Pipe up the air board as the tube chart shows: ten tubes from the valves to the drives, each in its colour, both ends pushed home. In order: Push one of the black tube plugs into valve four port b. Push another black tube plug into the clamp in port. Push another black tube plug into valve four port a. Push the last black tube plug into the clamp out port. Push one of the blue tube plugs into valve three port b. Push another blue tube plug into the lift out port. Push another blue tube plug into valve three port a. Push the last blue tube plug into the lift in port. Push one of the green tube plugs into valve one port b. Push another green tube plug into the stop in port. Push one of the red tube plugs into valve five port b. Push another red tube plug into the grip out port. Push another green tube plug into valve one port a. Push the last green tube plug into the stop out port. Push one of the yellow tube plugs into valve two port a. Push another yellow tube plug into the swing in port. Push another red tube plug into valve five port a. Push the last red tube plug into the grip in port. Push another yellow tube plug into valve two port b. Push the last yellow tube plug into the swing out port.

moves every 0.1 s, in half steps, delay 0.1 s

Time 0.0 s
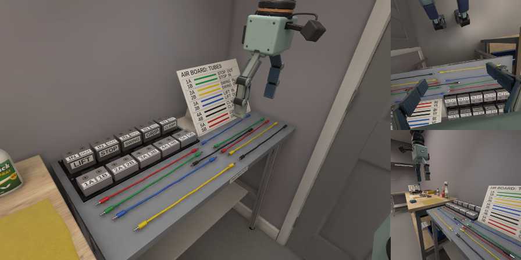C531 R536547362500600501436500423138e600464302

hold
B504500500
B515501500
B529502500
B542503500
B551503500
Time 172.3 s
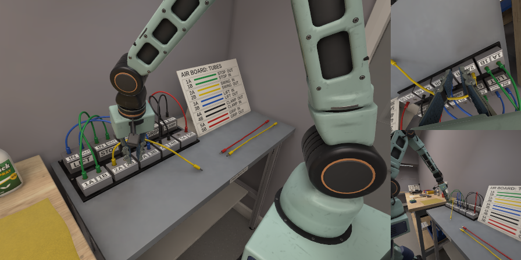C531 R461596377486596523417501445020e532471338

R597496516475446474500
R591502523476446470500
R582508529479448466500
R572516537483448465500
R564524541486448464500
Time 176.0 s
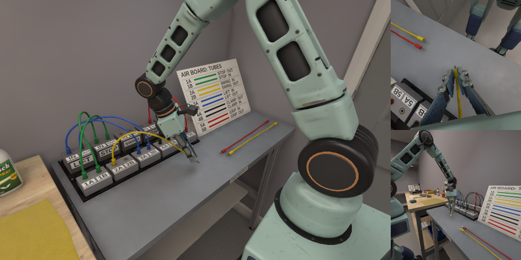C531 R500608397543590502502502400011e523483362

R428410535499500522500
R421412541500500527500
R411420547499500531500
R403436554499500533500
R399456557500500537500
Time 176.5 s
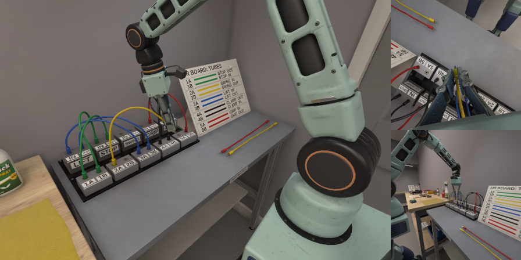C531 R481584407522597502501501400011e530479361

R393480564499502541500
R389500565500502543500
R388526558500500545500
R391544547501502548500
R407556530500502545500
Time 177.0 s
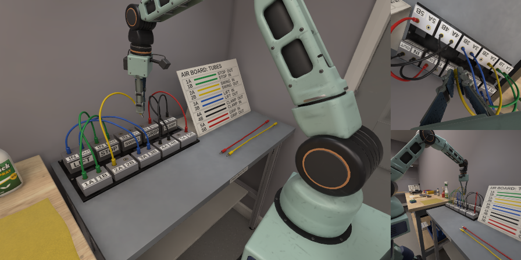C531 R452580423487599501501501400011e528486371

R427558514502502537500
R452554505502502527500
R469548501500502516500
R482538498
R490530498
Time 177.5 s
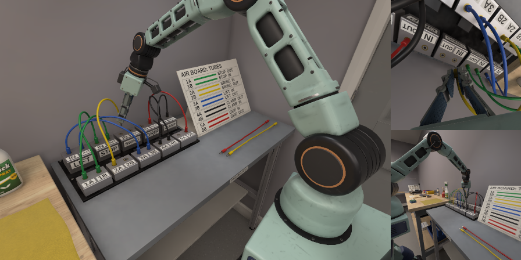C531 R434594428459591501500501400011e528493380

hold
R500506500
hold
hold
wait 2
R500510500
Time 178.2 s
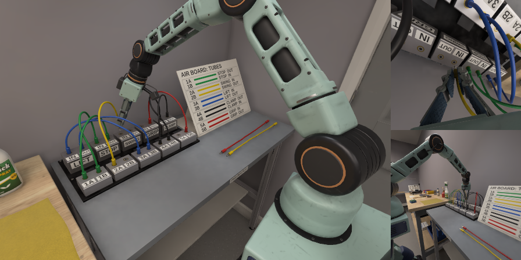C531 R433597428459591501500501400011e526494381

R500520500
R500522500
R500514500
R502510500
R502510500
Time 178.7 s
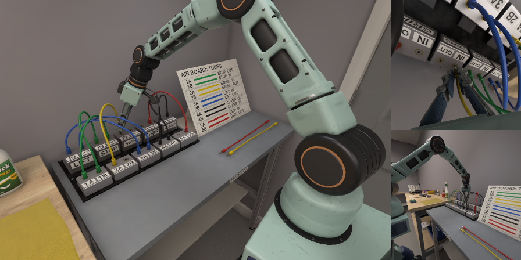C531 R433602428459591501500501400011e526496383

R500512500
R500512498
hold
R500506498500500500500
hold
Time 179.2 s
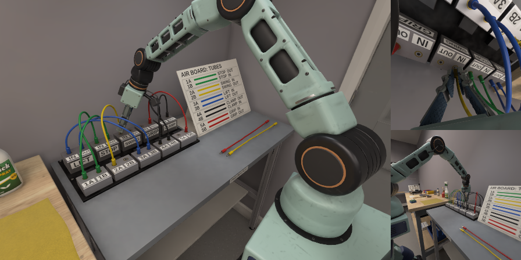C531 R433603428458591502500502400011e526497383

hold
hold
R500514498
R502522499
R502526499
R503530497
